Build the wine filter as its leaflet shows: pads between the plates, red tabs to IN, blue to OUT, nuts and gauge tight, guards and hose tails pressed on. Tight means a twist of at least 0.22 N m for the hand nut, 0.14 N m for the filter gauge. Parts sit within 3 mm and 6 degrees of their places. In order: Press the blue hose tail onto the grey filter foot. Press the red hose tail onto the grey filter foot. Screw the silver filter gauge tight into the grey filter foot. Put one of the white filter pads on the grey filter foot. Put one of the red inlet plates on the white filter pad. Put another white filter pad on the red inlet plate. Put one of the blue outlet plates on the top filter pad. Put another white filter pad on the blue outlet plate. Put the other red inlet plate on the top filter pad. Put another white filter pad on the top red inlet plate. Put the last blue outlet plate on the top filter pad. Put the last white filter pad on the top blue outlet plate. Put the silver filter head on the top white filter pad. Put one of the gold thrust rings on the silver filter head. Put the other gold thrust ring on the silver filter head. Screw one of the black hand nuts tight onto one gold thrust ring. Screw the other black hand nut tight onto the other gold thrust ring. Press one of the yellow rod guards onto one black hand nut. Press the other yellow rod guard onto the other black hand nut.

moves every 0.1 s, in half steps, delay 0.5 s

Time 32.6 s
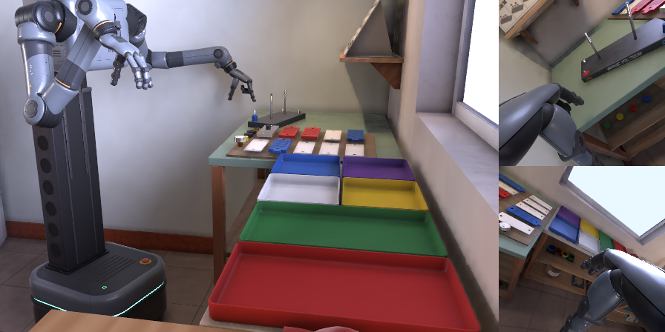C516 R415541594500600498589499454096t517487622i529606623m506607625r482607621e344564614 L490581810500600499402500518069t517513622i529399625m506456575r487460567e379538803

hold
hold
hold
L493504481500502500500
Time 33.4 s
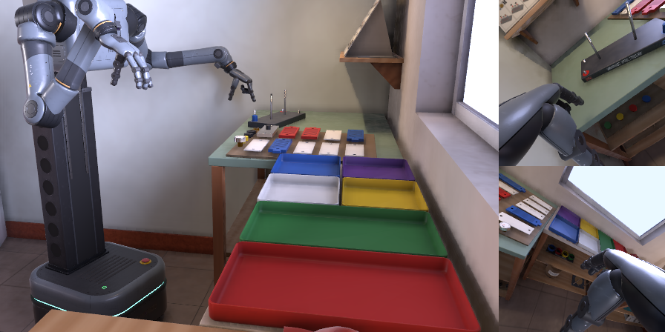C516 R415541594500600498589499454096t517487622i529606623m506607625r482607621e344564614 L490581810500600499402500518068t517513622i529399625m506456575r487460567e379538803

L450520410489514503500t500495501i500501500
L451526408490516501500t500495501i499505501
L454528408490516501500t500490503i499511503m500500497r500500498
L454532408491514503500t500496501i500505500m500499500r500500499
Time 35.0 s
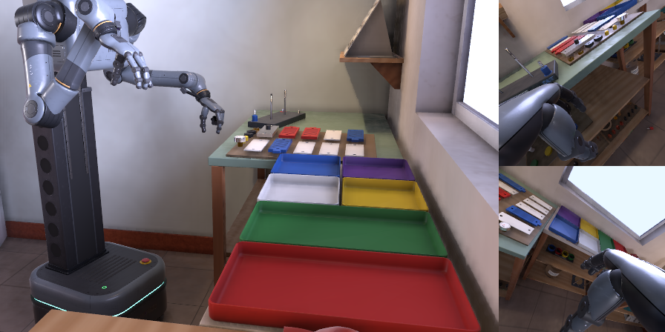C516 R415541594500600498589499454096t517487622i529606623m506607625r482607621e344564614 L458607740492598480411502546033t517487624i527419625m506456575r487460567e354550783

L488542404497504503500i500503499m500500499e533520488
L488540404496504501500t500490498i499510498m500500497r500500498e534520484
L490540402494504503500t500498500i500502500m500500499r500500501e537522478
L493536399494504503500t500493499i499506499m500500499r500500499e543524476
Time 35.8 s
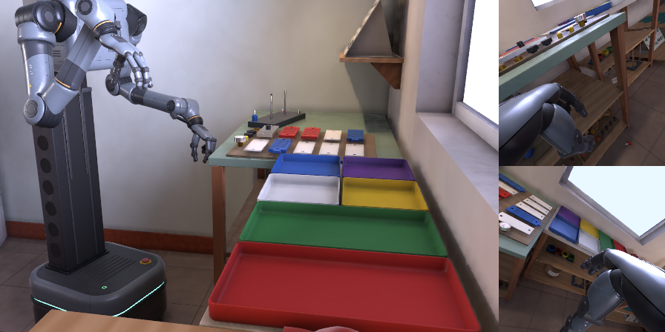C516 R415541595500600498589499454096t517487622i529606623m506607625r482607621e344564614 L451626698487596475414502551015t517476623i525433624m506456573r487460566e362562768

L501530408494504503500e560516462
L501526417496502501500e555512462
L502520429496502501500e552508467
L503516448e543502476
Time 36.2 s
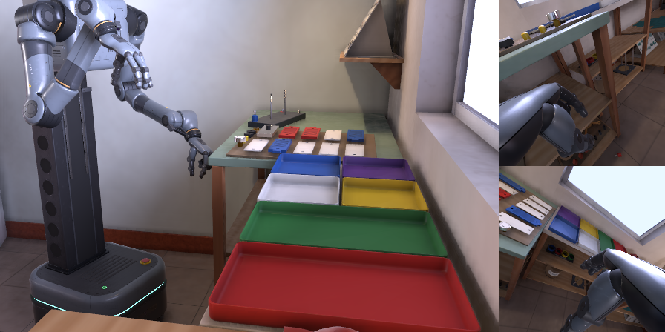C516 R415541594500600498589499454096t517487622i529606623m506607625r482607621e343564614 L451634676484595473415501553020t517479624i526428625m506456575r487460567e374567762

L501510466499500501500e532500484
L500506483e516500493
hold
hold
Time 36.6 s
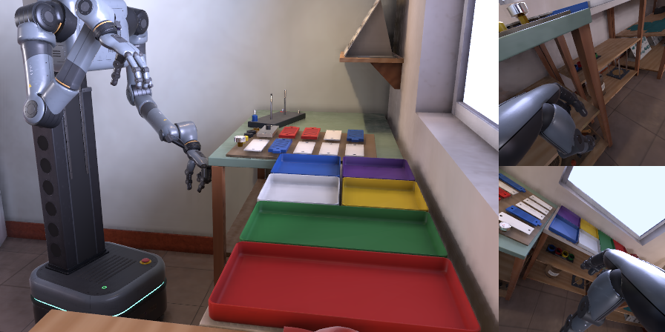C516 R415541594500600498589499454096t517487622i529606623m506607625r482607621e344564614 L451640656482594470417502556021t517479624i526428625m506456575r487460567e387570754

hold
hold
R500504500 L500502500
R500510500e500510500 L500510500e501510501
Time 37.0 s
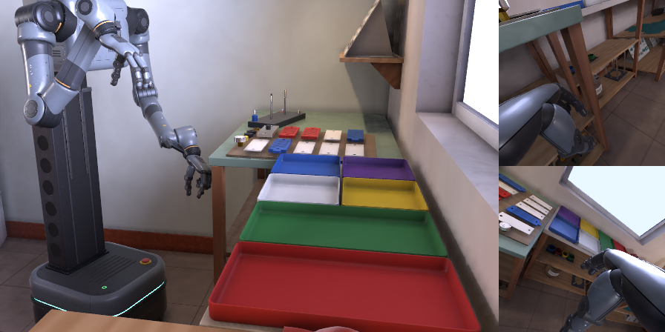C516 R415541594500600498589499454096t517487622i529606623m506607625r482607621e344564614 L451641652481593470417501555021t517480624i526428625m506456575r487460567e391570752

R500518500e501518499 L500518500e501520501
R500524500e504526499 L500524500e500526503
R500530500e501532499 L500530500e499532501
R500538500e501538499 L500538500e500538500
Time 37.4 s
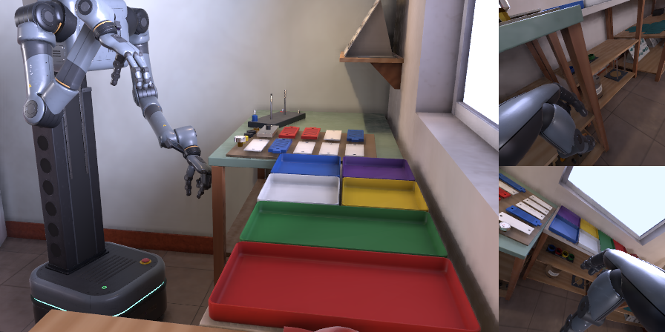C516 R415541594500600498589499454096t517487622i529606623m506607625r482607621e343564614 L451641652481593469417502555021t517480624i526428625m506456575r487460567e391570752

R500544500e499542501 L500544500e500542500
R500548500e493544504 L500548500e500542497
R500550500e493544504 L500548500e499542496
R500546500e496544501 L500546500e500542497
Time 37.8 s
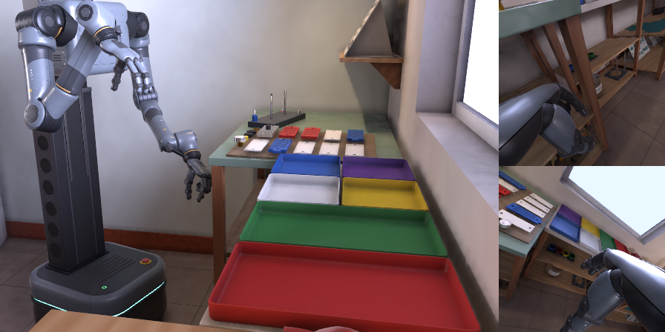C516 R415547594500600498589499454096t517487622i529606623m506607625r482607621e343569614 L451648653481593469417502555021t517480624i526428625m506456575r487460567e391575752

R500544500e499542501 L500544500e500542500
R500542500e499542501 L500542500e500542500
R500540500e500542500 L500542500e500542500
R500542500e500542500 L500542500e500542500
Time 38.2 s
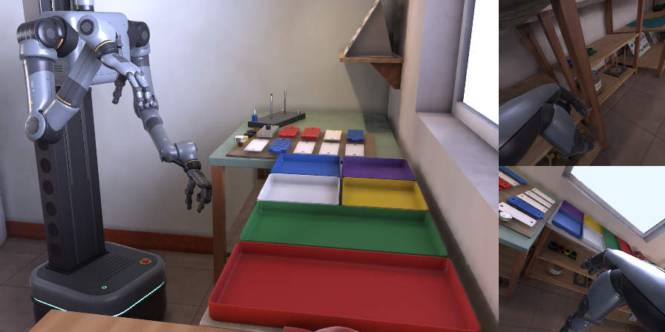C516 R415557594500600498589499454096t517487622i529606623m506607625r482607621e342579615 L451657652481593469417502555021t517480624i526428625m506456575r487460567e391584751

R500540500e501542499 L500540500e499542501
R499540501e501542499 L500540500e500542500
R500538500e501542499 L500540500e499542501
R500542500e500542500 L500542500e500542500
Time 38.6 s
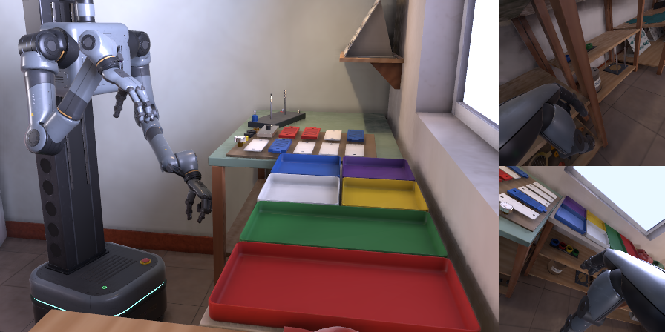C516 R415566594500600498589499454096t517487622i529606623m506607625r482607621e342588615 L451666652481593469417502555021t517480624i526428625m506456575r487460567e391593751

R500542500e500542500 L500542500e500542500
R500544500e499542501 L500544500e500542500
R500542500e500542500 L500542500e500542500
R500540500e501542499 L500540500e499542501
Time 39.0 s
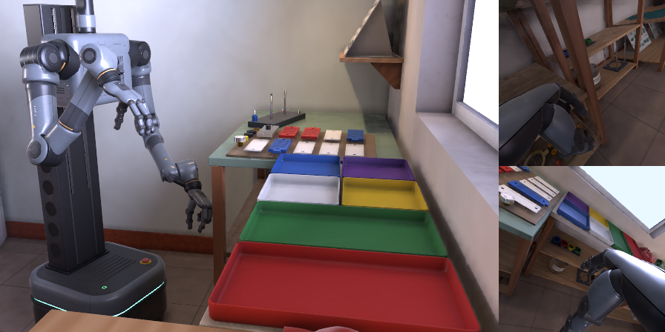C516 R415576594500600498589499454096t517487622i529606623m506607625r482607621e342597615 L451676652481593469417502555021t517480624i526428625m506456575r487460567e391602751

R500542500e500542500 L500542500e500542500
R500542500e500542500 L501542501e500542500
R500540500e503542500 L500540500e500542503
R500542500e500542500 L500542500e499542501
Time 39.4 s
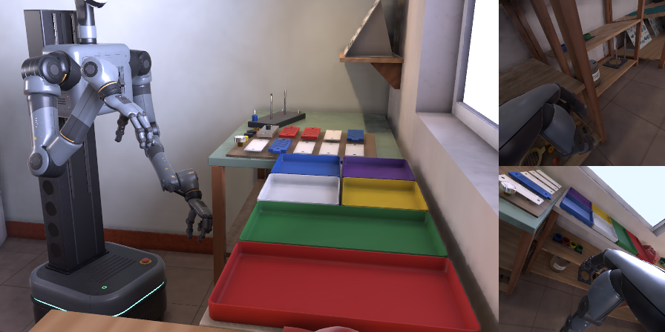C516 R415585594500600498589499454096t517487622i529606623m506607625r482607621e342606615 L451686652481593469417502555021t517480624i526428625m506456575r487460567e391612751

R500542500e500542500 L500542500e499542501
R500542500e500542500 L500542500e500542500
R500542500e500542500 L499542501e500542500
R499540501e501542499 L500540500e499542501
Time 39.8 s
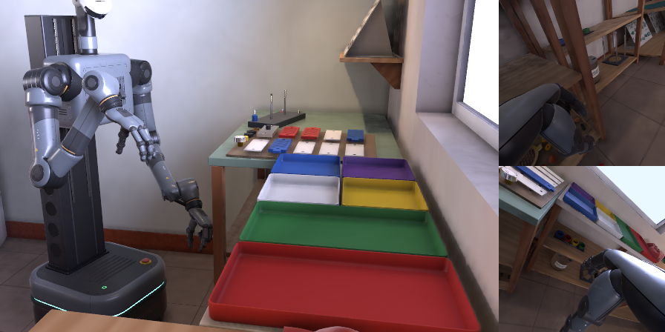C516 R415593594500600498589499454096t517487622i529606623m506607625r482607621e342615615 L451693652481593469417502555021t517480624i526428625m506456575r487460567e391621751

R499542501e500542500 L500542500e500542500
R500542500e499542501 L500542500e500542500
R500542500e500542500 L500542500e500542500
R500542500e500542500 L500542500e500542500
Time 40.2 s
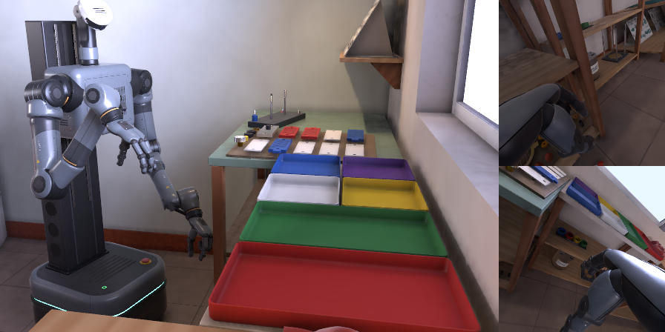C516 R415602594500600498589499454096t517487622i529606623m506607625r482607621e342624615 L451703652481593469417502555021t517480624i526428625m506456575r487460567e391630751

R500542500e500542500 L500542500e500542500
R500540500e501542499 L500540500e501542501
R500542500e501542499 L500542500e500542500
R500542500e500542500 L500542500e500542500
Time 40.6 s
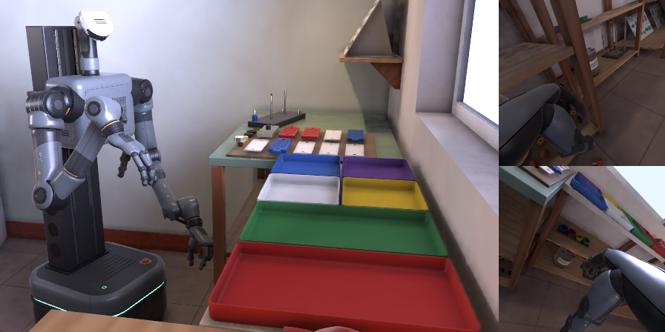C516 R415612594500600498589499454096t517487622i529606623m506607625r482607621e342634615 L451712652481593469417502555021t517480624i526428625m506456575r487460567e391639751

R500540500e503542500 L500540500e499542501
R500536500e506540497 L500536500e500542503
R500530500e511538495 L500530500e500540506
R500524500e509530495 L500522500e498532504
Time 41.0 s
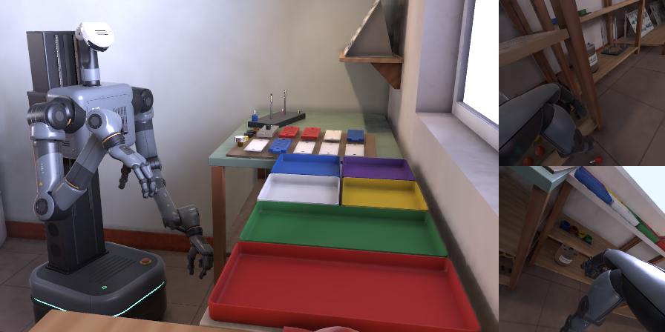C516 R415621594500600498589499454096t517487622i529606623m506607625r482607621e342643615 L451721652481593469417502555021t517480624i526428625m506456575r487460567e391648751

R500516500e503518497 L500516500e499520501
R500508500e500508500 L500510500
L500504500
hold
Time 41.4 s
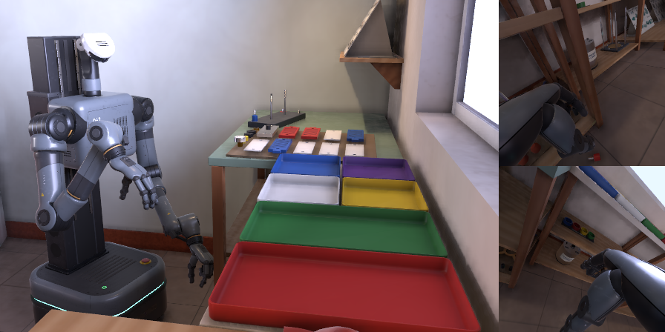C516 R415628594500600498589499454096t517487622i529606623m506607625r482607621e343651615 L451729652481593469417502555021t517480624i526428625m506456575r487460567e391657752

hold
hold
R500504500 L500504500
R500512500e499512501 L500512500e500510500
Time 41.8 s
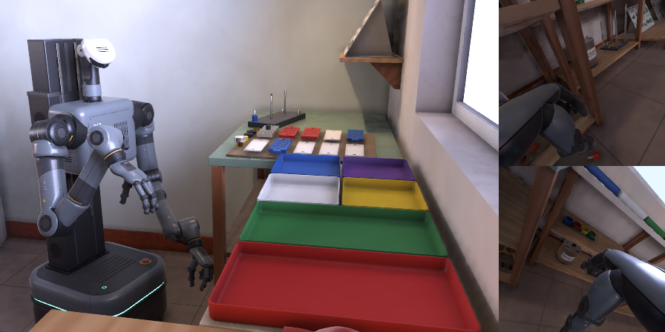C516 R415631594500600498589499454096t517487622i529606623m506607625r482607621e344654614 L451731652481593469417502555021t517480624i526428625m506456575r487460567e391660752

R500524500e500524500 L500524500e500524500
R500536500e500536500 L500536500e500536500
R500546500e494542503 L500546500e500540497
R499552501e489546505 L500552500e500542497
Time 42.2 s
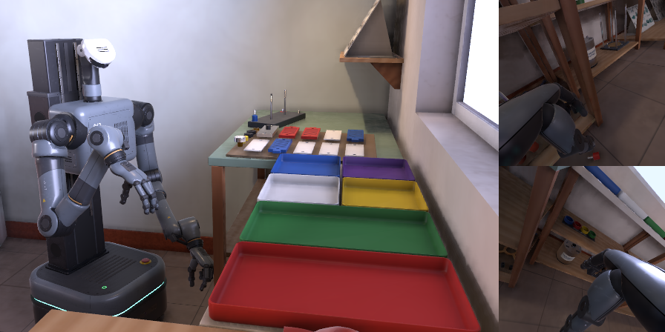C516 R415631594500600498589499454096t517487622i529606623m506607625r482607621e344654614 L451731652481593469417502555021t517480624i526428625m506456575r487460567e391660752

R499548501e494544503 L500546500e500542497
R500542500e500542500 L500542500e500542500
R501540499e501540499 L500540500e500542500
R500540500e500540500 L500542500e500542500
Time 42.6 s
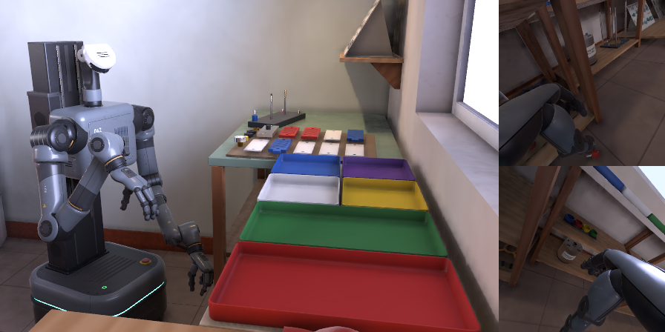C516 R415638594500600498589499454096t517487622i529606623m506607625r482607621e343661615 L451739653481593470417501555021t517480624i526428625m506456575r487460567e391667751

R500540500e500542500 L500542500e500542500
R500542500e500542500 L500542500e500542500
R500542500e500542500 L500542500e499542501
R500542500e500542500 L500542500e500542500
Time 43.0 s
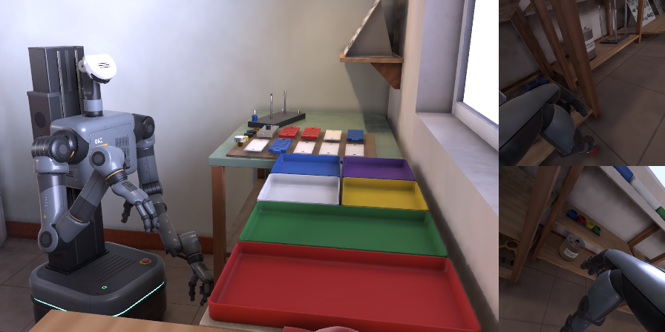C516 R415648594500600498589499454096t517487622i529606623m506607625r482607621e342670615 L451748652481593469417502555021t517480624i526428625m506456575r487460567e391676751

R500540500e501542499 L500540500e499542501
R500542500e500542500 L500542500e499542501
R500540500e503542500 L500540500e499542501
R500540500e503542500 L500540500e500542503
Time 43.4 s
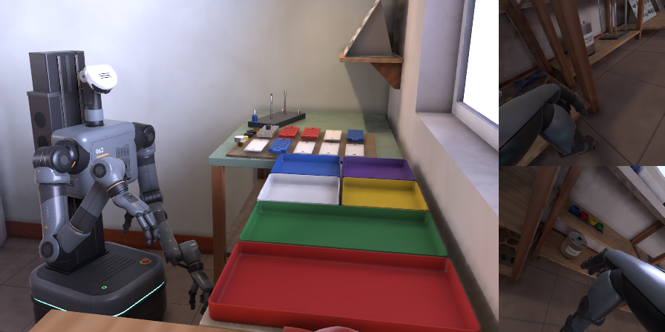C516 R415657594500600498589499454096t517487622i529606623m506607625r482607621e342679615 L451758652481593469417502555021t517480624i526428625m506456575r487460567e391685751

R500534500e507540496 L500534500e500542506
R500522500e510530493 L500522500e500534506
R500510500 L500510500
hold
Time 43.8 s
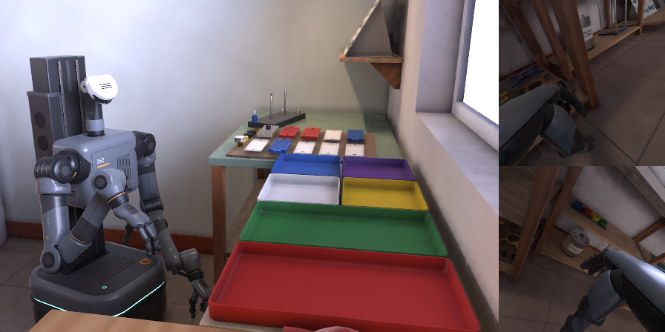C516 R415666594500600498589499454096t517487622i529606623m506607625r482607621e342688615 L451766652481593469417502555021t517480624i526428625m506456575r487460567e391694751

hold
hold
hold
hold
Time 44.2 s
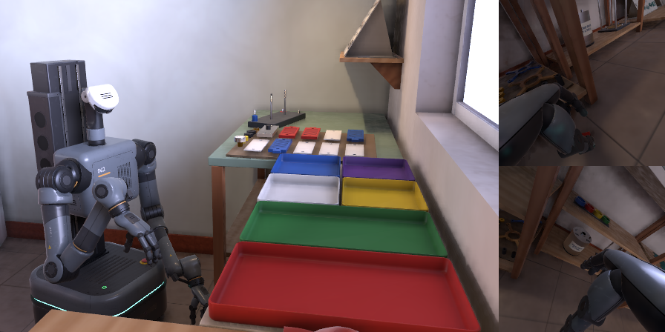C516 R415671594500600498589499454096t517487622i529606623m506607625r482607621e344695614 L451772652481593469417502555021t517480624i526428625m506456575r487460567e391701752

L500500500e522496515
Le549490528
Le561486533
Le563482528
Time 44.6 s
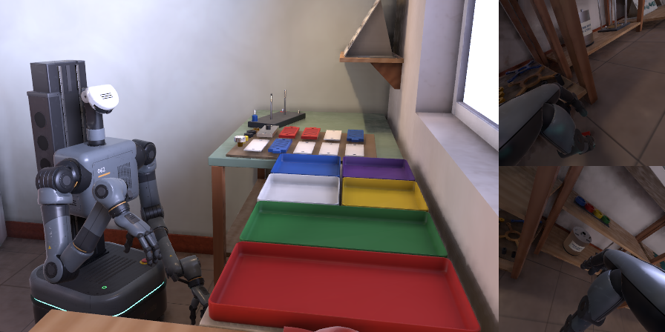C516 R415671594500600498589499454096t517487622i529606623m506607625r482607621e343695614 L451772652481593469417502555021t517480624i526428625m506456575r487460567e391700752

Le563478523
Le563476517
L500502500e558478511
L507516499e537488498
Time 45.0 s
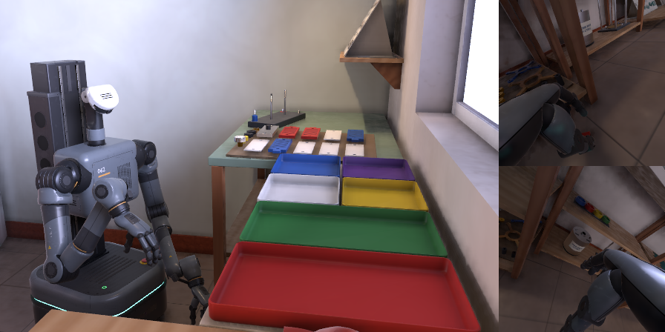C516 R415671594500600498589499454096t517487622i529606623m506607625r482607621e343695614 L451772652482593470417502555021t517480624i526428625m506456575r487460567e399699756

L513530499
L517538498499502501500
L520542498
L520544498500502500500
